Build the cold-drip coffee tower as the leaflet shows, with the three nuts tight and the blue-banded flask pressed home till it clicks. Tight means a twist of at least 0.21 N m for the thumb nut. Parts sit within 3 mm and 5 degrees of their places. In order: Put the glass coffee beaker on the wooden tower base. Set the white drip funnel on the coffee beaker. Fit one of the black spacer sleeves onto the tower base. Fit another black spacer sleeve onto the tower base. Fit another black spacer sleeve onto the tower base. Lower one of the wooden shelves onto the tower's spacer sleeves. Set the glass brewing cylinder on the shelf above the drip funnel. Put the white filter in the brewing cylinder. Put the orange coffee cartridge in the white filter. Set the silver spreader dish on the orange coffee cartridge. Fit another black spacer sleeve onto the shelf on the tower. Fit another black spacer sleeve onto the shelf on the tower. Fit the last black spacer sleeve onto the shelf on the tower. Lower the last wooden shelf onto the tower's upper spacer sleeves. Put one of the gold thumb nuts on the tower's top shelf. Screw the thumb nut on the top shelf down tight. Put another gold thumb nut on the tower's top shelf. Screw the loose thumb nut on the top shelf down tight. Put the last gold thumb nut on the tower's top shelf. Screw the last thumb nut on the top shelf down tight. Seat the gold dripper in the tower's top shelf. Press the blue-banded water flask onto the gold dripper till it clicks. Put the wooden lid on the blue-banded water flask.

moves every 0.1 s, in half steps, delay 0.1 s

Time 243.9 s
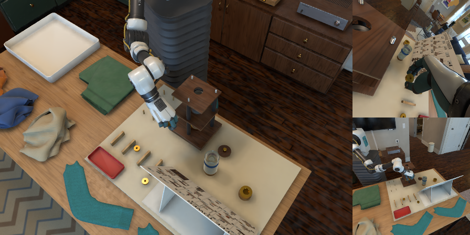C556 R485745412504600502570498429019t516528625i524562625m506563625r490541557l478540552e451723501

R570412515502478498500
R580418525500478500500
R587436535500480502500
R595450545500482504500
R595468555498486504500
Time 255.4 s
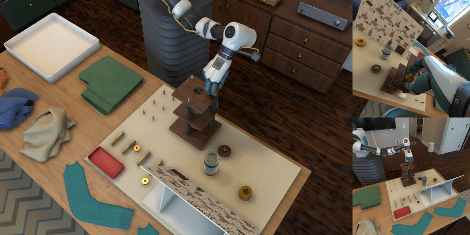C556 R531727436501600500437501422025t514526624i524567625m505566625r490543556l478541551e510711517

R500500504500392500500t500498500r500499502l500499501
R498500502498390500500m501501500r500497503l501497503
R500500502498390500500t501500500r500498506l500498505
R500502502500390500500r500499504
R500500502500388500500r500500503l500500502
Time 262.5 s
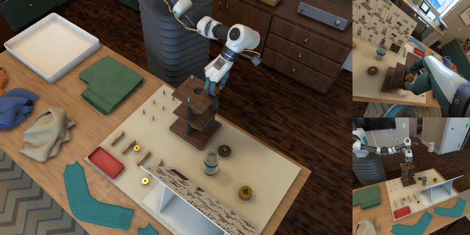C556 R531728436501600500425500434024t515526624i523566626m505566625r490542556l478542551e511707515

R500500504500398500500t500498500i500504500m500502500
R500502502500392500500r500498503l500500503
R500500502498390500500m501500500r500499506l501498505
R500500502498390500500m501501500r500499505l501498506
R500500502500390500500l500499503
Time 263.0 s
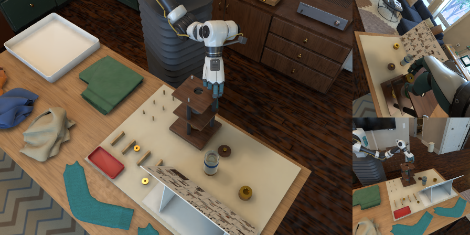C556 R531728436500600500510500400031t515524624i523570626m506569625r490540560l478541555e504723521

R500500502500388500500r500500502l500500502
R500502504500390500500r500500502l500500502
R500500504500390498500r500500502
R500500502502388498500i500498499r500500503l501499502
R500500502502392500500t500504500i500494499m500496500
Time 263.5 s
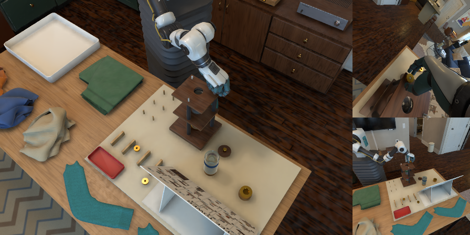C556 R531728436500600499590500456031t515524624i523570626m506570625r490540564l478540558e488723509

R500500502502394500500i500495500
R500500504502416498500m500496500r500500501
R500498504502454498500t500499500i500496500m500496500
R500500506500504500500t500499500i500499500m500498500
R500500504500556500500t500510498i500495499m500497499r500500499l500500499
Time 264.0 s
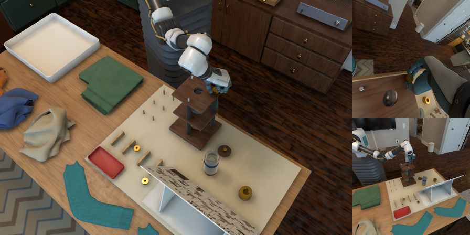C556 R531727436500600500598500522024t515526624i523565626m506565625r490540566l479539559e485707497

R500502504500590500500t501515497i499494498m500496498r500500497l500500497
R500500504500604500500t502517495i499492497m500494497
R502500502500608500500t503518495i498491497m499492497r500500497
R502500502500610500500t503520493i498489496m499490496r500500497l501501498
R502500502500612502500t503523492i498487496m499490496l501501498
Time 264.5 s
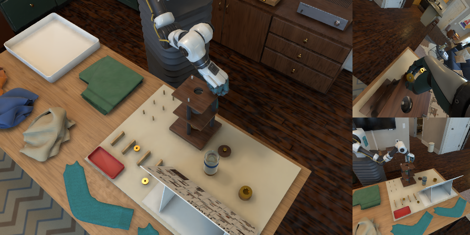C556 R531728436501600501581500442020t515529624i524564625m506564624r490540563l479539557e487722508

R502500502500610502500t504526490i498486495m500489495r500500497l501501498
R502500504498612502500t504527490i498485495m500488495r500500497l500500498
R502500502498612502500l500500498
R504500502500610504500r500501497l500500498
R502500502500608504500
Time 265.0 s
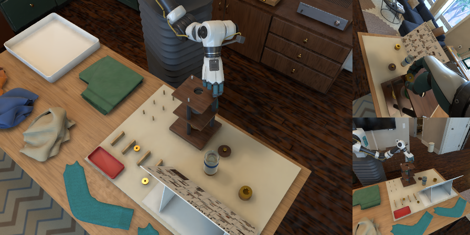C556 R531728436501600500494500400019t515529624i524563625m506563624r490540559l479540553e503723521

R502500502500608502500
R502500502500604502500t504526490i498487495m500489495r500501499l500501499
R502498502500592502500t503520494i498490497m500492497
R502500502500560502500t501507498i499497499m500497499l501500500
Rt501499500i500501500m500501500r500499500l500499501
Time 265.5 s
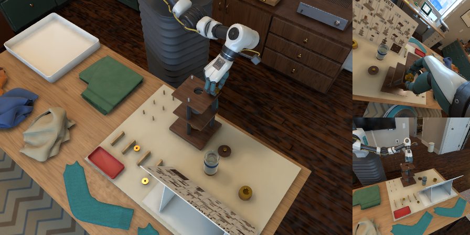C556 R531728436500600500418500442019t514529624i524563625m506564624r490542557l478541551e511708516

R502500504500472500500t501497500i500503500m500503500
R502500504502430500500t501496500i500504500m500504500
R500500504500406500500
R500500504500396500500
R498502504500392500500r500500502l501500501
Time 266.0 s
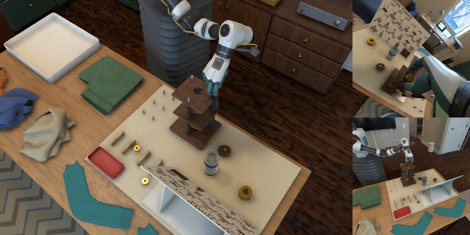C556 R531727436501600500453501412028t514525624i524568625m506568625r490541557l478540552e510715519

R498502502498392500500i500501500l500500503
R498502502498390500500m500501500r500501505
R498500502500390500500i500501500r500500504l500499502
R500500502500390500500l500500502
R500500502500390500500r499500502
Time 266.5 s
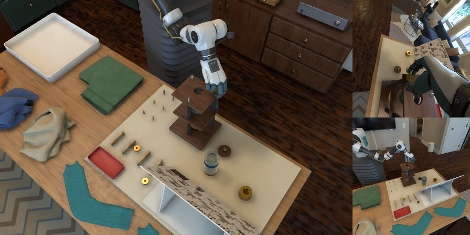C556 R531728436500600500549500413030t514524624i524569625m506569625r491541562l478540555e498725518

R502500502500390500500r499500502l500500502
R500500502502390500500r500500504l501499503
R500502504502390500500t501504500i500496500m500496500l501499503
R500500502502394498500
R500498502502416498500i500496500m500496500
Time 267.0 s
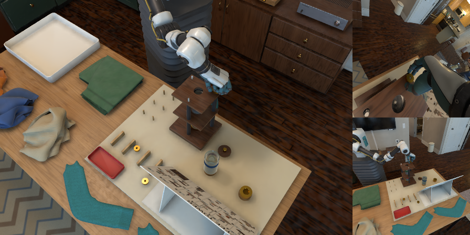C556 R531728436499600499600501493027t515526624i524568625m506568625r490540566l479539559e485717503

R500498504502454498500t500498500i500496500m500496500
R500500506500504500500t500499500i499500500m500501500
R500502504500556500500t501511498i499495499m500496499r500500498l500500499
R500502504500590500500t501518496i499493498m500494498r500500497l501500497
R500500504500604500500t502520494i499491497m500492497
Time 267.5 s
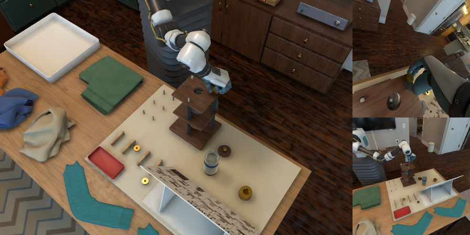C556 R531728436500600500600500497022t515528624i523565625m506564625r490541565l479539559e484712500

R502500502500610500500t503521493i498490496m500491496r500500497l501500497
R504500502500612500500t504523492i498488496m500489495r500500497l500500497
R504500502500610500500t504525491i498487496m499488495
R504500504500610502500t504527490i498486496r500500497l500500498
R504500504500612502500l500501498
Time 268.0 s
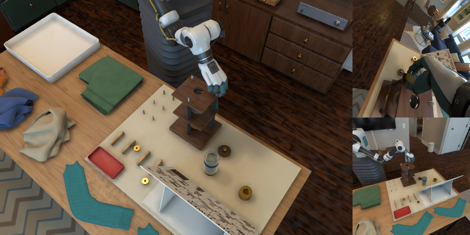C556 R531728436501600501552500415019t515529624i524564625m506563624r491540561l479539555e493725515

R504500502500610502500r499500497l500501498
R502500502500610502500
R502500502500610504500
R502500502500610504500t504526490i498487495m501489495r500501498l500501499
R502500502500604502500
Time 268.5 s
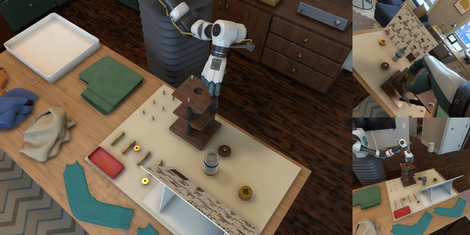C556 R531728436501600501456501410019t514529624i524564625m505563624r490540558l479540552e507719521

R502500502498592502500t504525491i498488496l500501499
R500500502500558502500
R500500502t506526490i498487496r500502499l500501499
hold
hold
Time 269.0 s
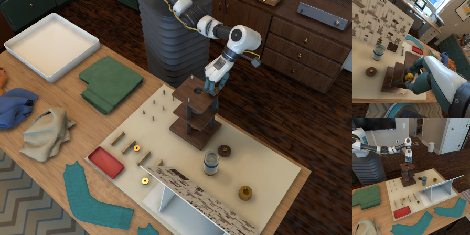C556 R531728436500600500416500446019t514529624i524564625m507564624r490542556l478542551e512705515

R500500502500504500500t502513496i499493498m499494498
R500500502500500500500t499500500i499500500m500500501r500499500
R502500500500468500500t499498500i500502500m500502500
R502500502500432500500t499496500i500504500m501504500
R500500504500408500500i500504500m500504499
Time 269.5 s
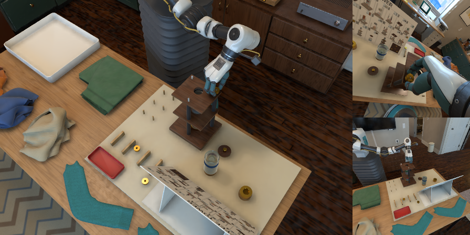C556 R531728436501600500425500434023t514527624i524565625m506566625r490542556l478542551e511707516

R498500504500396502500
R498500504500392502500m500501500r500499502l500499501
R500502502500390500500t501499500r500499504l500500503
R500502502498390500500i500501500m500501501r500499507l500499503
R500500502498390500500r500499506l501498506
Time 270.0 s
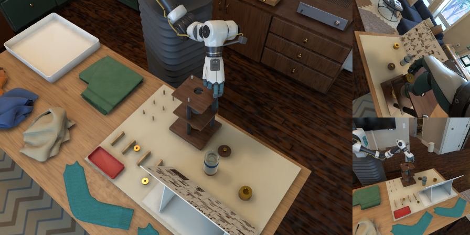C556 R531728436500600501510501401029t514524624i524569625m507569625r490541559l478541552e504723521

R500498502500390500500l501499503
R500500502502390500500r500500502
R500502504502388498500r500500502l500500502
R500502504502388498500i500499500m500499500r500500503l500499503
R500500504502392500500t500504500i500496500m500495500r500500502
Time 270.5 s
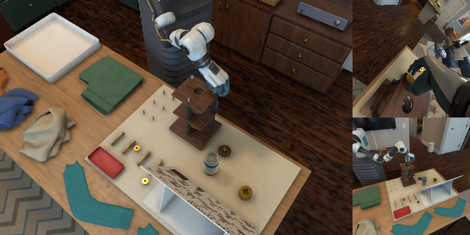C556 R531728436499600500590500456031t515524624i524570625m506570625r490540565l478540557e488723509

R500498504502394500500
R500500504502416498500i500495500m500495500
R500500502500452498500t500498500i500495500m500496500
R500500504500504500500t500505499i500498499m500497499
R500500504500558500500t501517496i499494498m500493497r500500497l501500498
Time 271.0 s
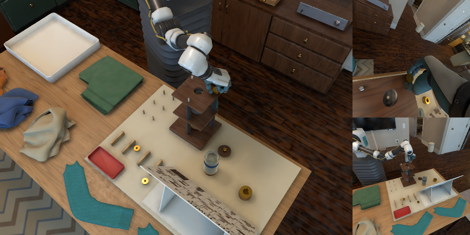C556 R531728436500600500597500523024t515525624i524564626m506564626r490540566l478539559e485707497

R498500504500592500500t503529490i498489496m499489494
R500500504500604500500t504529489i498488496m499487494r500500497l501501497
R502500504500608500500t504529489i498485495m499485493r500500497
R502500504500610500500t504527490r500500497l501500498
R502500502500612500500r500500497l500500498
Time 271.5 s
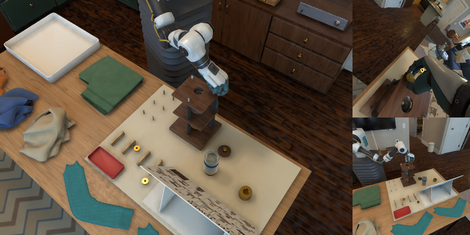C556 R531728436500600501581500442019t514530624i524564625m506564625r490540562l479540556e487723508

R502500502500610502500m500485494r500500497l500500498
R502500504500610502500t504526490i497487496m500486494l500500498
R502500504500610504500t504525491i497488496m500487495r500501497l500501498
R502500502500610504500t504524492l500501498
R502500502500610504500t504523492m499488495
